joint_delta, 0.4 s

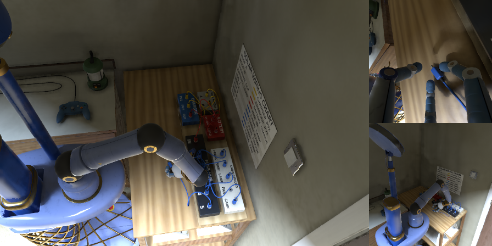R joints 3 54 -6 99 -136 -69 -159, 439 101 815, -36 65 -67, 33 -59 -74, 37, tips 0 -26 146, 24 14 146, -23 13 147. Torso joints 528. Base. Camera 350 -536 2098, 12 55 -83, 99 -15 4

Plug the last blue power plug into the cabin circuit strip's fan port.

R502526503480495500489489t500505500i494498500m505497500 B500500500
